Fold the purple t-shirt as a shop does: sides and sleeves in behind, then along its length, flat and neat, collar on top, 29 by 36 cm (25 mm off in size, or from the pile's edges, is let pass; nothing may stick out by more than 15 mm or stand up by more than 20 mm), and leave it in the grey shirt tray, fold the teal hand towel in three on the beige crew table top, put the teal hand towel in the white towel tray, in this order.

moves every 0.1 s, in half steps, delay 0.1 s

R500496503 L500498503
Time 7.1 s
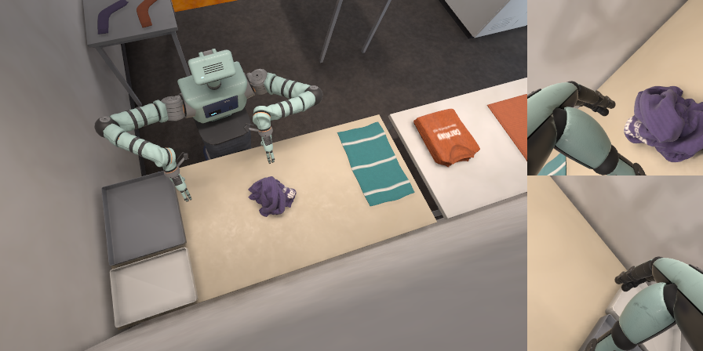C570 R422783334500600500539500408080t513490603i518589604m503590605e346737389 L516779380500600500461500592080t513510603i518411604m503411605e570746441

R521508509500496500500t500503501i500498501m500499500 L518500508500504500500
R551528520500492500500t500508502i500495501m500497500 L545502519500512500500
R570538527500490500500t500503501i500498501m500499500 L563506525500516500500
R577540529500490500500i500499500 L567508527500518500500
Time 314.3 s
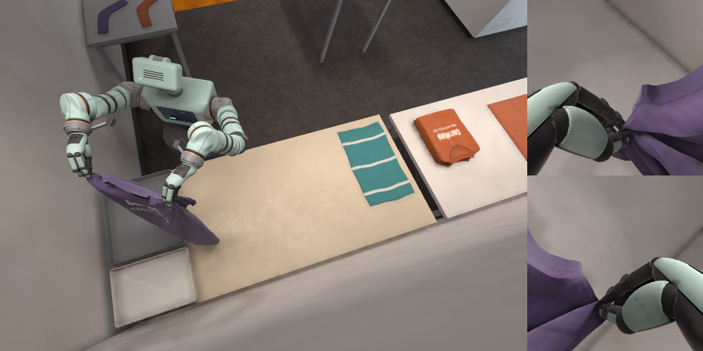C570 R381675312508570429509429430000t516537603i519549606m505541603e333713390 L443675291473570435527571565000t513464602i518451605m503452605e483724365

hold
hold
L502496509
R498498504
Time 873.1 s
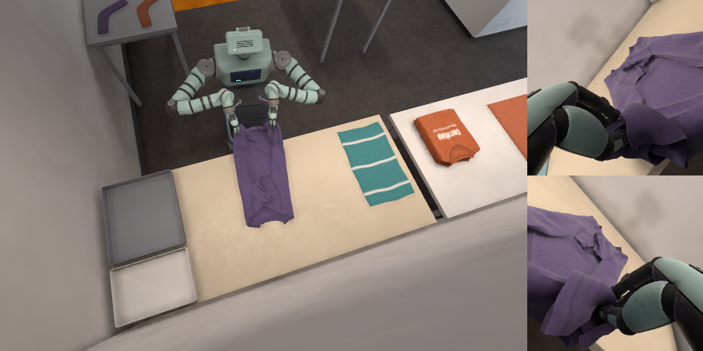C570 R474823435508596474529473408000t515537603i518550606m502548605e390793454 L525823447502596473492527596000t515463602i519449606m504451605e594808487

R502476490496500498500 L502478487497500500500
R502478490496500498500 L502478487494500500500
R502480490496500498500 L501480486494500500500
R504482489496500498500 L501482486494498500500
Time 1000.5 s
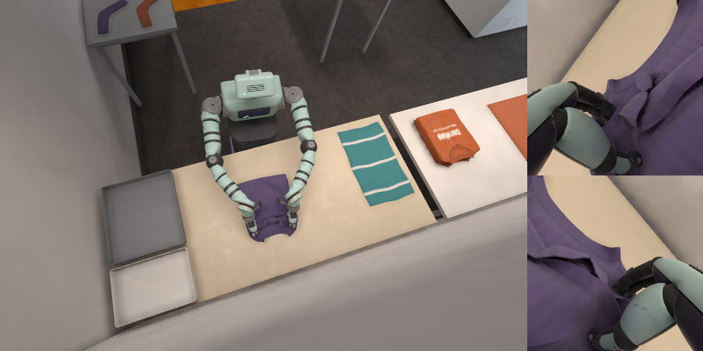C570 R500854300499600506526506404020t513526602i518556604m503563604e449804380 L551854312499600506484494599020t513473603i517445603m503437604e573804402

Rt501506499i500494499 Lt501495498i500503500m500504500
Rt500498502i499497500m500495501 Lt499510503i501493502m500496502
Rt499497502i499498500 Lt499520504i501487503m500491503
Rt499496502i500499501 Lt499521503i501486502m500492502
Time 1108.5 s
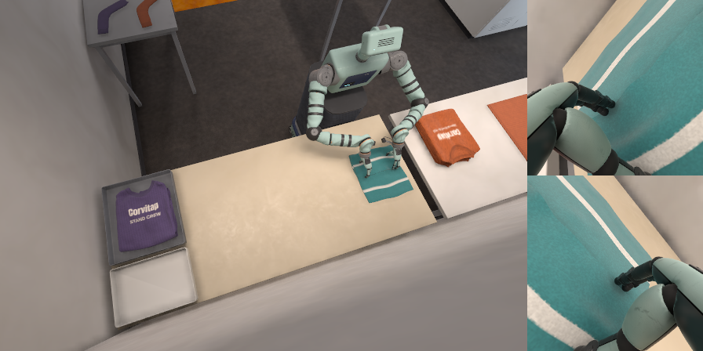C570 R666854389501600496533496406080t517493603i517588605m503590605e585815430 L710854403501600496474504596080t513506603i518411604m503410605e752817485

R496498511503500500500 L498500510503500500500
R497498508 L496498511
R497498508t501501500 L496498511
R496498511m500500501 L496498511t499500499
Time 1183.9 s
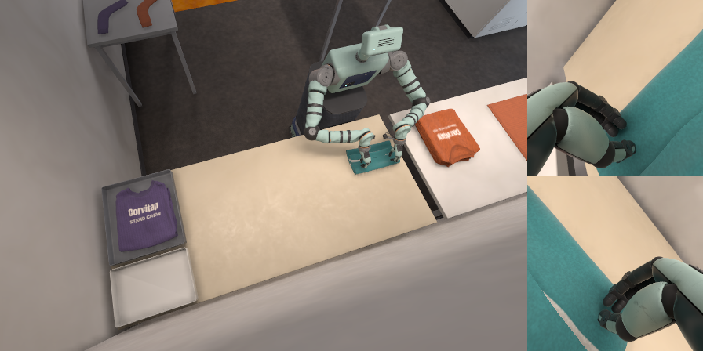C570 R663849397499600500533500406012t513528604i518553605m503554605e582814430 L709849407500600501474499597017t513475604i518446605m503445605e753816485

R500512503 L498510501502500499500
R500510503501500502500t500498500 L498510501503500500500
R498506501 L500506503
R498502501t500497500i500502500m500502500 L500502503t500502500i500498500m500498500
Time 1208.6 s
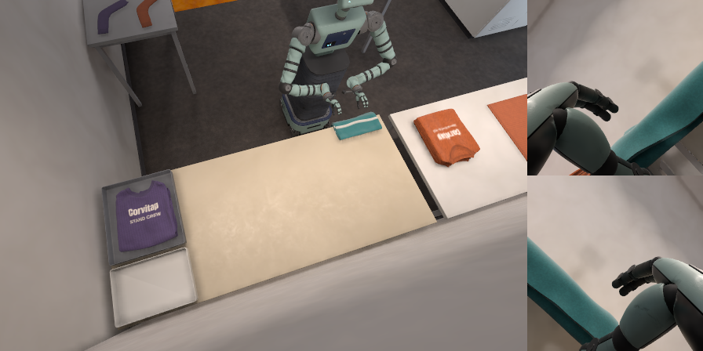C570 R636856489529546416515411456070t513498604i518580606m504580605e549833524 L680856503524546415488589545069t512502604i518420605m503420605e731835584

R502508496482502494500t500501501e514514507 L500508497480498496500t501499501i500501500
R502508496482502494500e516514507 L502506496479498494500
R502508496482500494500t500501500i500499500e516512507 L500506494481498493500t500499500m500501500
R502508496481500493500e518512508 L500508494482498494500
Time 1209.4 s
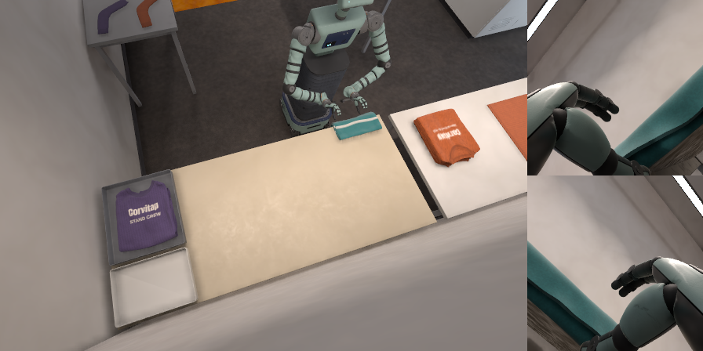C570 R637859485530519406506402482065t513501605i518578606m503579605e557839528 L681859499529519406495598518065t513499605i518422605m503421605e723841583

R502502490483502496500t500499500i500500499 L501502492483500496500i500499500e480506486
R502500490489500496500i500499500 L502498490489500496500
R504498489 L504496489
R504496486 L505496488
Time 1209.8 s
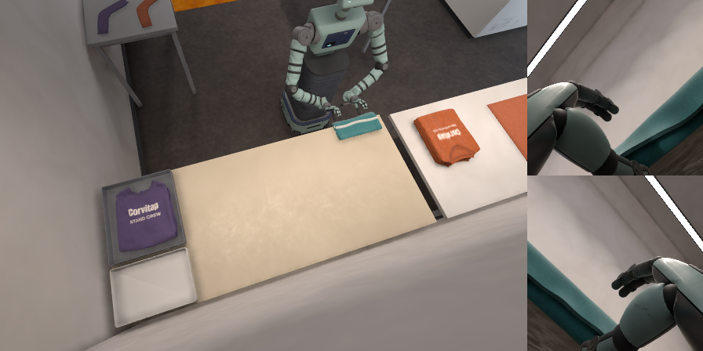C570 R638860482530510405503401490065t513500605i518578605m504578605e560841529 L682859496529510405498600510066t513499605i518421605m504421605e720842580

R504496486497500500500 L504498486m499500500
R505498485 L504498483497500500500
R505498485 L504498483
R506496482 L504496483
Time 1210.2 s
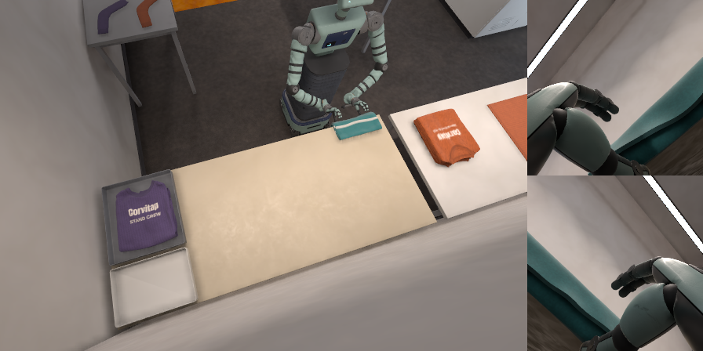C570 R639860478530509405503400491065t513500605i518578605m504578605e562841528 L683859492529509405498600508066t513499605i518421605m503421605e719842578

R504496480499500498500 L506496482499500498500
R504496480497500500500 L507496481
R506496482 L507496481
R504496489 L504496489498500501500
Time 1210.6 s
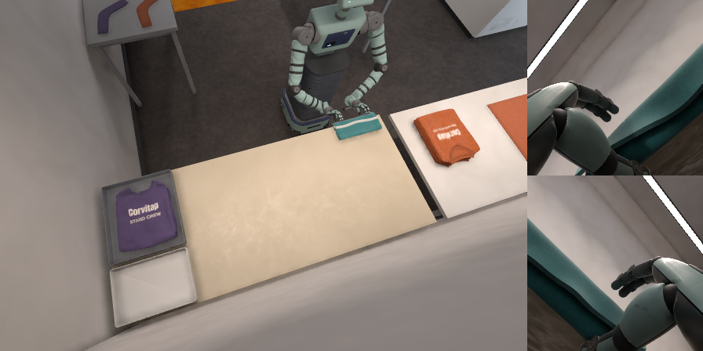C570 R641860474530508405503400493066t513500605i518578605m504578605e565840527 L685859488529508405498600507066t513500605i518421605m503421605e717841576

hold
hold
hold
R500498503
R500498500 L500498500
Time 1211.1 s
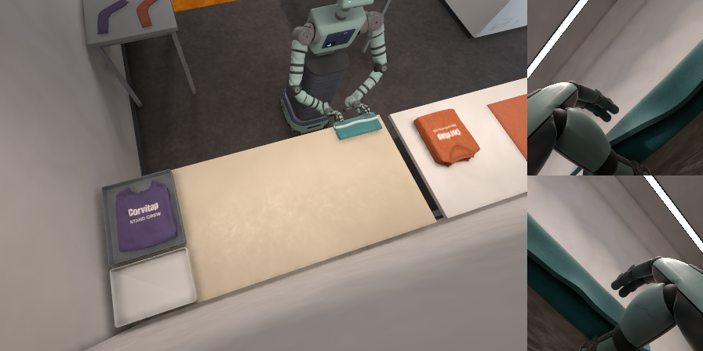C570 R641859474530508405503400493066t513500605i518578605m504578605e565840527 L685859487529507405498600507066t513500605i518421605m503421605e717841576

R502496496 L502496496
R503494492 L501494492
R502494493e511494491 L501494492
R500494494i500499500 L502494496t500499500
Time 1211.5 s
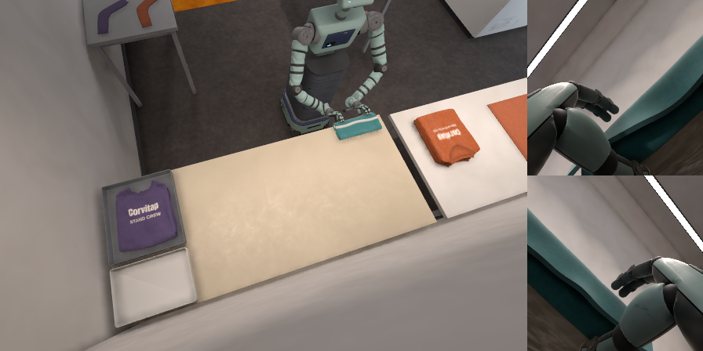C570 R641859472530508405502400493066t513500605i518578605m504578605e566839526 L685859485529507405498600507066t513500605i518421605m503421605e717840575

R499494498t500501500i499500500 L502494499t500499500i500501500m500501500
R500492503i500499500 L501492502i500499500m501500500
R500492503t500505500i500497500m500498500 L500492503t500495500i500503500m500502500
R498492504t500502500i500499500 L498494504t500498500i500502500m500502500
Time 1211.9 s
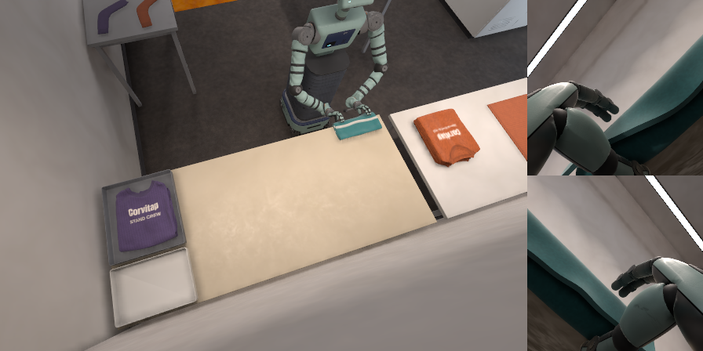C570 R641858472530508405503400493064t513501605i518577605m504578605e566838525 L685858485529507405498600507065t513499604i518422605m504422605e717840575

R498494507t500506500i500496500m500498500 L498494507t500494501i500503501
R498494507t500501500i500499500 L498492507t500498500i500501500m500502500
R498494507t500504500i500497500m500499500 L498494507t500495500i500502500
R497496508t500501500i501500500m500498500 L497496508t500489500i500507500m500504500
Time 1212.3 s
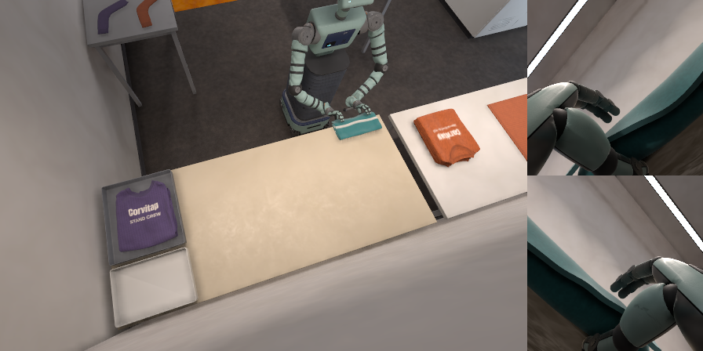C570 R641858473530508405503400493058t513504605i517574605m504576605e565838525 L685857486529507405498600507058t513495605i518425606m503424605e718840575

R498496510t499500500 L498494510t499500500i500501500m500502500
R498494510t500501500i500499500m500498500 L498494510t500493500i500504500m500504500
R497494508t500504500i500497500m500499500 L498494507t500504500i500500499m500501500
R497494508t501511500i499493500m500497500 L498494507t500501500m500502500
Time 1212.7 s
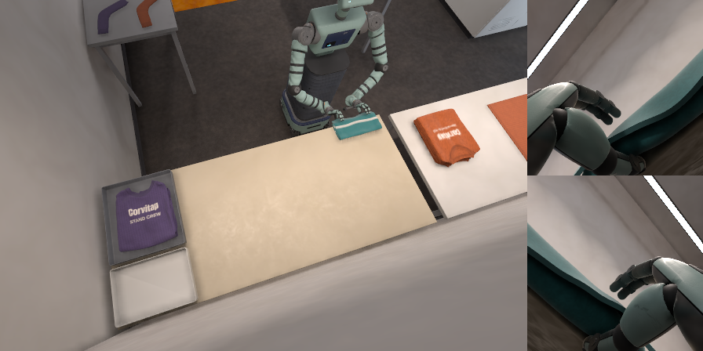C570 R641857475530508405503400493053t513507605i518572605m504574605e564839526 L684856488529507405498600507050t513491605i518429605m503428605e718840576

R498494507t500501500i500499500m500499500 L498494507i500501500m500502500
R498492507t500510499i500493499m500495499 L498494507t500499500i500503500m500503500
R497492505t499499500i500499500m500498500 L498494507t500497499m500501499
R498492504t500504500i500497500 L500494506t500487498i500509499m500504499
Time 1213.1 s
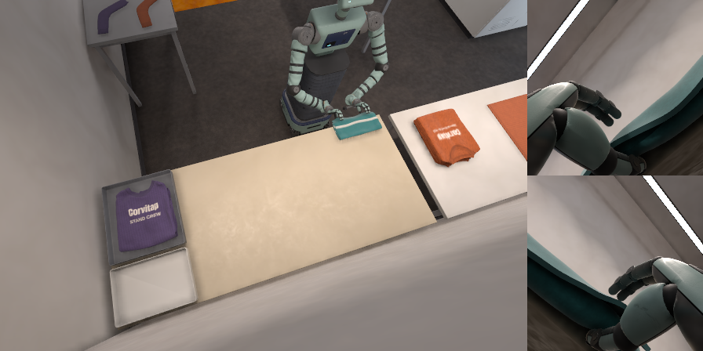C570 R640856476530508405503400493043t513513604i518567605m504570605e563838526 L684856489529507405498600507046t513490605i518432605m503430605e719840577

R500492503t500498500i500501500m500497500 L500492503t500498500i500502500m500503500
R501492502t500501500i500499500m500497500 L498492501t500493500i500505500m500504500e501494492
R500492500t500502500i500498500m500499500 L498492501t499503501i500499501
R500492500t500509499i500494500m500499500 L500492500t499500500i500501500m500502500
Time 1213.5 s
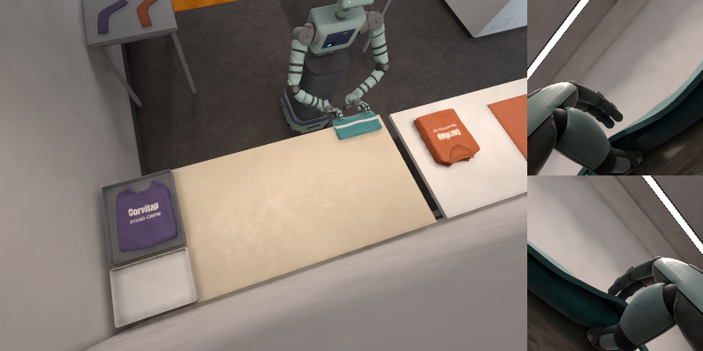C570 R640855476530508405503400493041t513513605i518566605m504568605e562838526 L684855489529507405498600507037t513484605i518436605m503434605e720839576

R498492501t500501500i500498500m500496500 L500492500t500501500m500502500
R498492501t500508499i500495500 L500492500t500499500i500502500
R500492500t500498500i500500501m500498500 L500492500t500496499i500502500
R502492499t499500500i500499500 L502492499t501489498i500506499m500502500
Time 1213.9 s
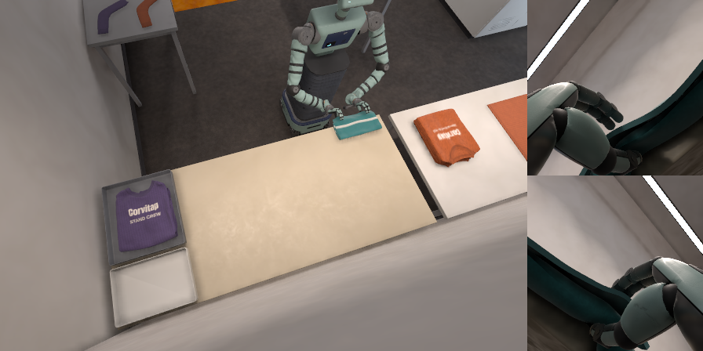C570 R640854475530508405503400493032t513518604i518562606m504565605e562838525 L684854489529507405498600507034t513483604i518438605m503436605e720839576

R500492497t500505499i500496499m500497499 L502494499t500498500i500501500m500500501
R500494497t500499500i500499499m500497500 L500494497t500491499i500507499m500504500
Ri500501500 Lt499504501i500498501m500502500
hold
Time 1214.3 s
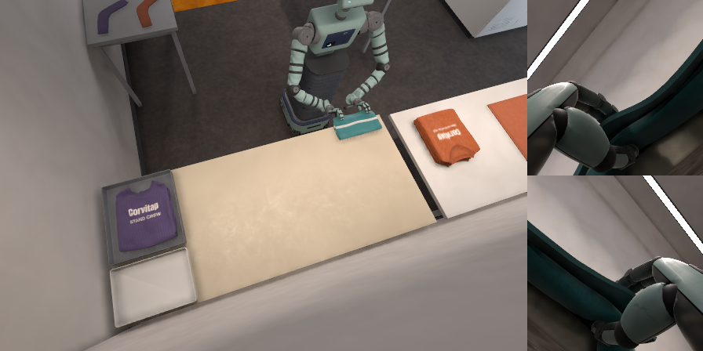C570 R641854475530508405503400493030t513518604i518561605m504562605e562837525 L684853488529507405498600507025t513478604i518442605m504438605e720839575

hold
Li500499500
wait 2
Rt500502500i500498500m500498500 L501498502t500497500i500504500m500503500
R500500500t500501500i500499500m499500500 L501500502i500503500m500501500
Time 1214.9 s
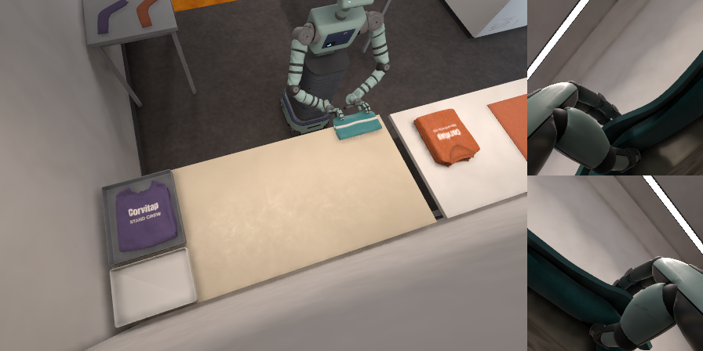C570 R641854475530508405503400493032t513517604i518562605m504562605e562837525 L684853488529507405498600507031t512483605i518439606m504439605e720839576

R500502500t500507499i500496499m500498499 L500502500502500499500t501491499i500506499m500502500
R498500501502500499500t500504500i500496500m500496500 Lt500496500i500505500m500504500
R498500501t500508500i500491500m500490500 L498500501t500496500i500505500m500510500
R500500500501500502500t500500501i500500501m500500501 L500500503501500502500t500497500i500504500m500505500
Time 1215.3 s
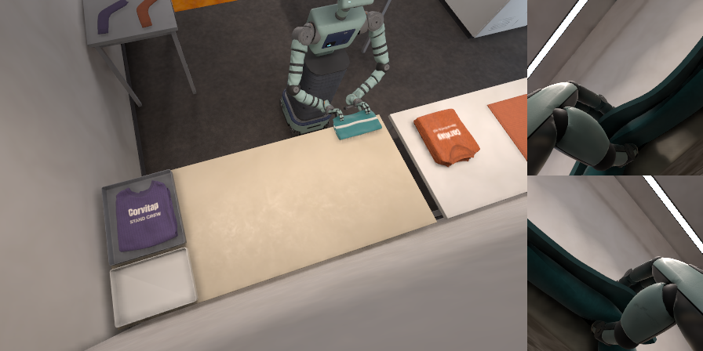C570 R641854474530508405502400492024t513521604i518558605m504558605e563838525 L685854488529508405498600508020t513477604i518445605m504442605e720839575

R501500502t500508498i500496499m500499499 L501500502t500496500i500505500m500505500
Rt501515496i500491497m500496498 Li500505500m500505500
Rt501516495i500489497 Lt499496500i500506500
R498498501 L498498501t499495500i500506500m500505500
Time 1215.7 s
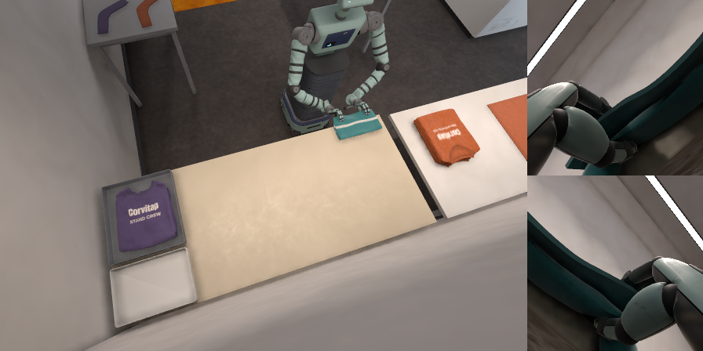C570 R641855474530509405503400492013t514528603i518554605m503554604e563838525 L685855488529509405498600508013t513475605i518449606m504450606e720839576

Lt500494500i500507500m500506500
Rm500497499 Li500508499m500506500
Ri499491497 Lt500497499i500510498m500507499
Rt500511496 Li500506498m500508498
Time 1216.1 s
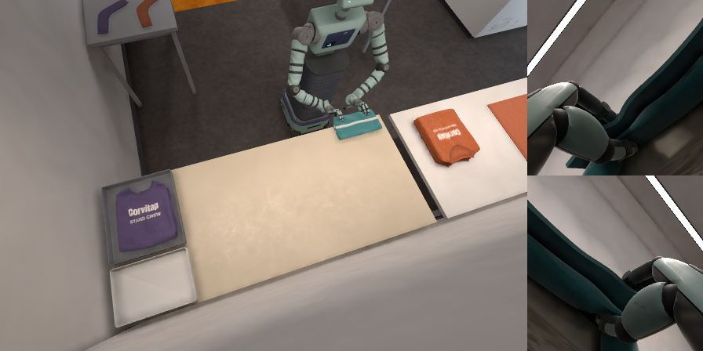C570 R641855474530509405503400492011t514529603i518554605m503553604e563838525 L684855488529508405498600508009t513475606i518453607m503453607e720839576

Lm500508498
Rm500497499 Lt500485497i499508498m500504498
Lt501479494i498512495m501505496
Lt502475492i498514494m501506495
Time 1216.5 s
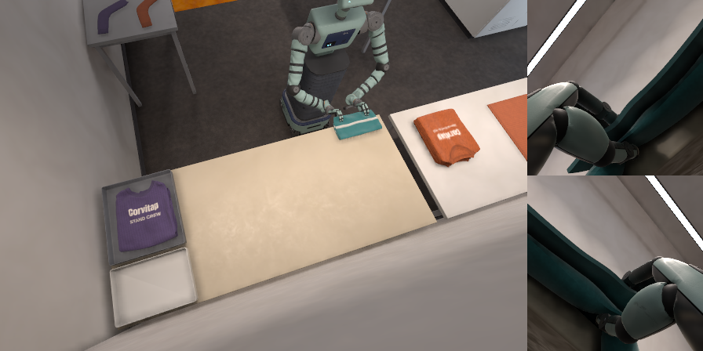C570 R641855474530509405503400492011t514529603i518554605m503553604e563838525 L684855488529509405498600508008t513476606i519455606m503456607e720839576

hold
hold
hold
hold
R500492500503500500500 L500492500503500500500
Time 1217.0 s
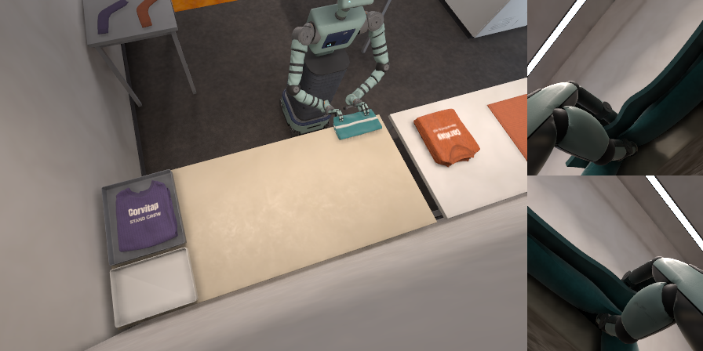C570 R641855474530509405503400492011t513529603i518554605m503553604e563838525 L685855488529509405498600508007t513475605i520456606m504455606e720839576

R500488500507500502500 L500488500507500502500
R500484500507500502500 L500484500507500502500
R500480500507500502500 L502482499507500502500
R502478499507500502500 L500480497507500502500
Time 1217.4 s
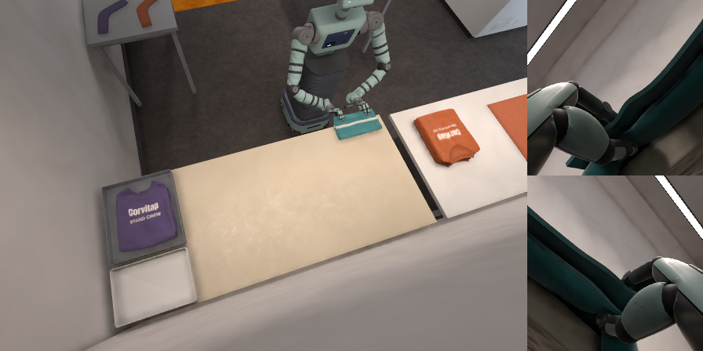C570 R641853474530515406504401486011t513529603i518554605m503553604e560836523 L685853487529514405496599514007t513475606i520456606m504455606e723837576

R502478496507500502500e494482484 L500478497507500502500
R500478494508500503500 L502476496510500502500
R500476494511500504500 L502474493511500504500
R502472493511500504500 L503472492511500504500
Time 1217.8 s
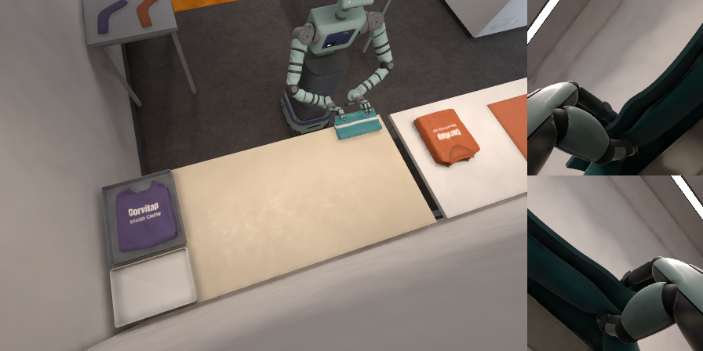C570 R641848472529522407507402479011t513529603i518553605m503553604e558832520 L685848486528522407494598521007t513475606i520456606m504455606e726834575

R502470490511500504500m500497499 L502470490511500501500e515476487
R502468487513500502500 L504468489513500502500e515474484
R504466486513500502500i500490497 L504466486511500504500e512476487
R505464485511500504500t501512496 L505464485511500504500m500507497e512476487
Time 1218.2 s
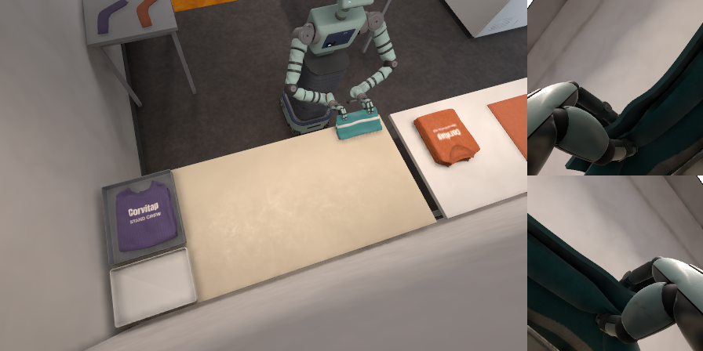C570 R642841469528532410509405469011t513529603i518553605m503552604e556827517 L686841482528532409491595531007t513475606i520456606m504456605e730829572

R506462482511500504500 L504462483511500504500
R506462482511500504500 L506460482511500504500
R504460483511500504500 L506462482511500504500
R502476490e501478486 L502474490507500502500
